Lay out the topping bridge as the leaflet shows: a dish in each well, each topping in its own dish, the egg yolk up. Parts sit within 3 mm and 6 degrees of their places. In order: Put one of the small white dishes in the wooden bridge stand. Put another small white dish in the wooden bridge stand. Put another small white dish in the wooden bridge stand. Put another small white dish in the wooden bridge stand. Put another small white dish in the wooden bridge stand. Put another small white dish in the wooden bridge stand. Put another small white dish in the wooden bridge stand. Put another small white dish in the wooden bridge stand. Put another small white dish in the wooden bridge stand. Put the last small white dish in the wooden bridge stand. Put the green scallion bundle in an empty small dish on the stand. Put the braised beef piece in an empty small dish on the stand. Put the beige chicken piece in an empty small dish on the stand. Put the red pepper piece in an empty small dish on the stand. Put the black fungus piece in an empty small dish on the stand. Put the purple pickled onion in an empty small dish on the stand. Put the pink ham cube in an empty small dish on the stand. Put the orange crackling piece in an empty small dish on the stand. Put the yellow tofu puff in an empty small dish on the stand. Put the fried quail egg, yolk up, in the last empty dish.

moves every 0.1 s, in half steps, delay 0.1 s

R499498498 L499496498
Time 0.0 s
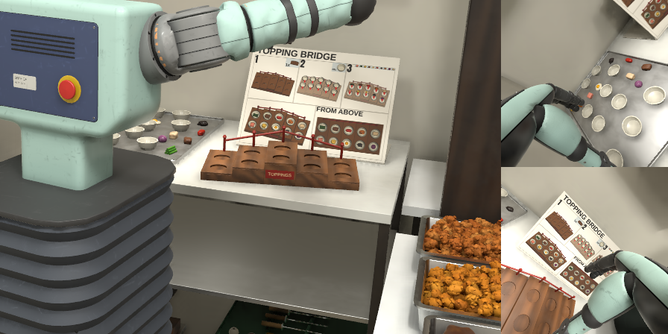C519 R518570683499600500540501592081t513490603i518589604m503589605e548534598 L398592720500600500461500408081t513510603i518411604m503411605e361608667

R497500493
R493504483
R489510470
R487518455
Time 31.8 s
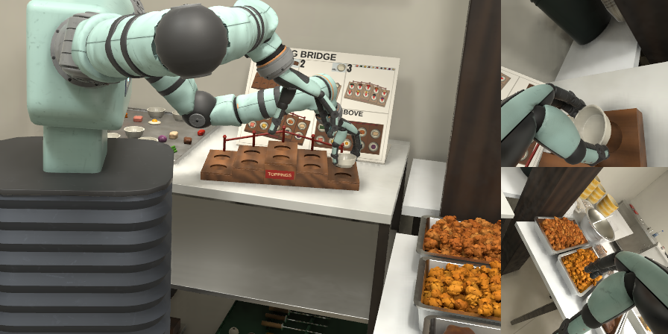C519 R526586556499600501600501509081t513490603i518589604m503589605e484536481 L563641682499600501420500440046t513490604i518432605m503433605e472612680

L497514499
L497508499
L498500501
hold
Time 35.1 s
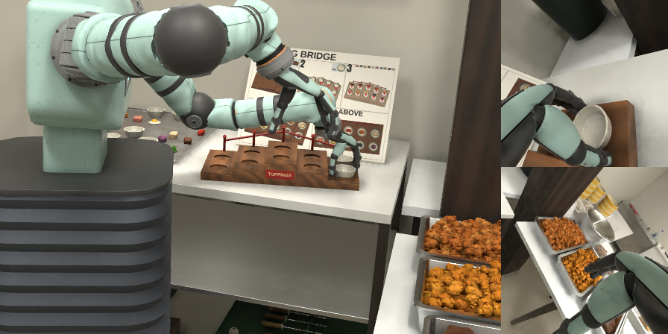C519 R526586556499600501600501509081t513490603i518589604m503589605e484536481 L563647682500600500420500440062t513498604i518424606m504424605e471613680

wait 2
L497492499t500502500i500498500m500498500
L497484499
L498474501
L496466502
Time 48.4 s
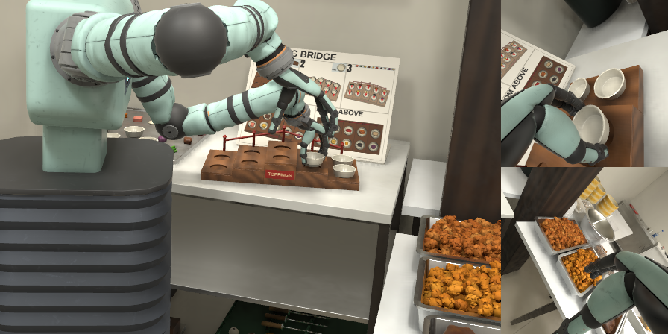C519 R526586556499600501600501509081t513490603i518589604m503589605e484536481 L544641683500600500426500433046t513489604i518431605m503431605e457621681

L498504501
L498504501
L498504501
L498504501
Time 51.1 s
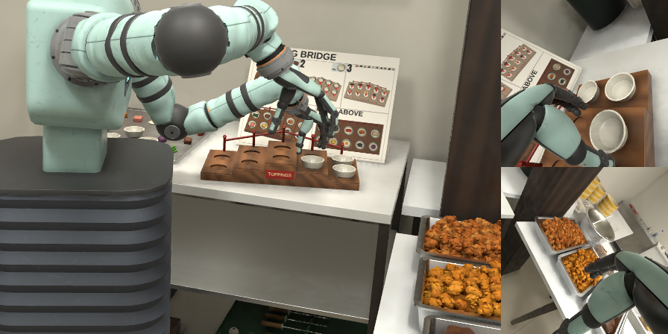C519 R526586556499600501600501509081t513490603i518589604m503589605e484536481 L542633685500600500426500433068t513501604i518421606m503421605e457621680

L445466560500492500500
L444472563501492502500
L442478564501490502500
L442480564500490500500e467502520
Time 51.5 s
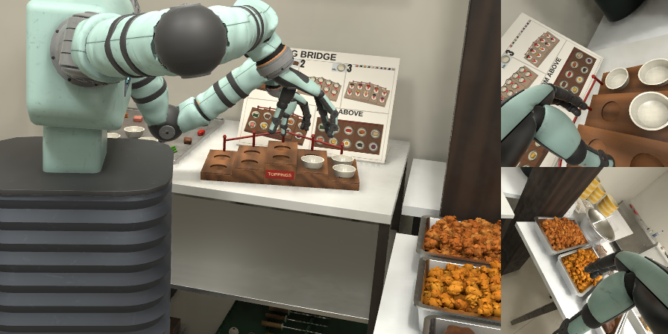C519 R526586556499600501600501509081t513490603i518589604m503589605e484536481 L531626698500600500430500428068t513501604i518421606m503421605e452622683

L442482564500490500500
L441486566501488502500
L439490567501488502500
L441492566501490502500e460498528
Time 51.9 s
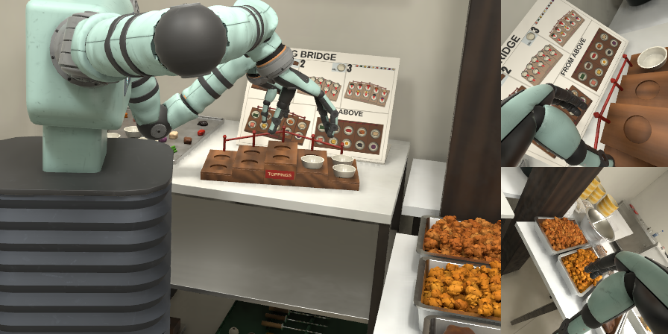C519 R526586556499600501600501509081t513490603i518589604m503589605e484536481 L518622712501600499436500423068t513501604i518421606m503421605e444623687

L443496566500490500500
L443498566500488500500
L444498567503488501500
L444498567503488501500
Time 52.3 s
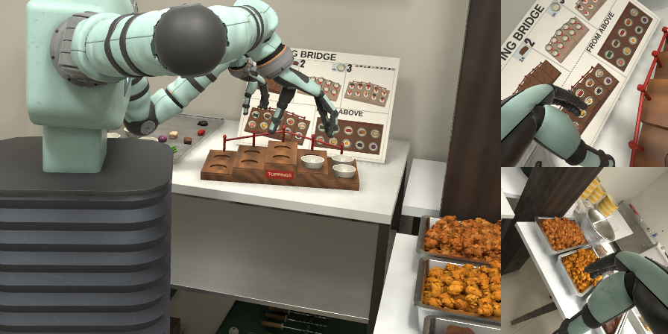C519 R526586556499600501600501509081t513490603i518589604m503589605e484536481 L505622727500600499443499418068t513501604i518421606m503421605e435622693

L444496567500488500500
L444498567500490500500e457486527
L445498569502490499500
L445498569502490499500
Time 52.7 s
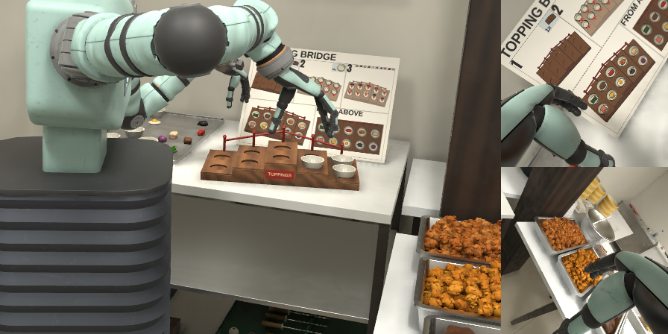C519 R526586556499600501600501509081t513490603i518589604m503589605e484536481 L493622743500600499450500413068t513501604i518421606m503421605e425620698

L444498567501490502500
L444496567501490502500
L446496567502490499500
L446496567502490499500
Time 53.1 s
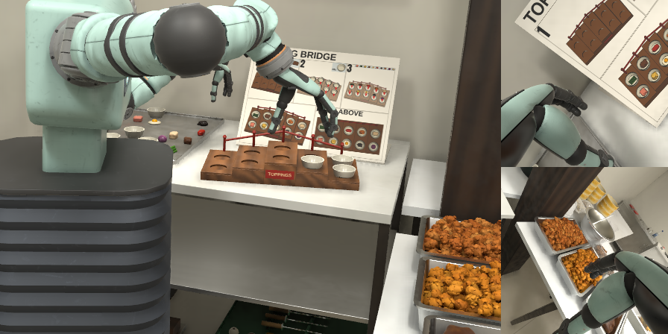C519 R526586556499600501600501509081t513490603i518589604m503589605e484536481 L480622758500600499457499410068t513501604i518421606m503421605e418616703

L443498566500492500500
L442500564500492500500
L442500562503492501500
L442502562503492501500
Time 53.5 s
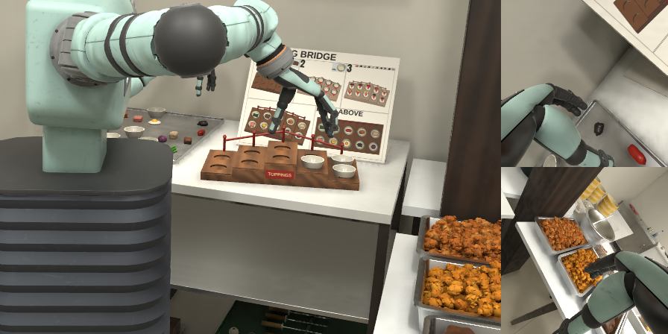C519 R526586556499600501600501509081t513490603i518589604m503589605e484536481 L468622773500600499463499407068t513501604i518421606m503421605e412612707

L439506561502492499500
L438510559502492499500
L437512557503492501500
L437516555503492501500
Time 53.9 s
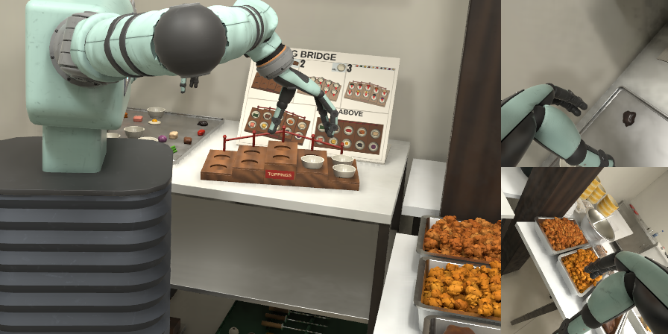C519 R526586556499600501600501509081t513490603i518589604m503589605e484536481 L455624787500600499469499405068t513501604i518421606m503421605e407608711

L437518555500494500500
L437520555500494500500
L437526551503494501500
L439532546503494501500
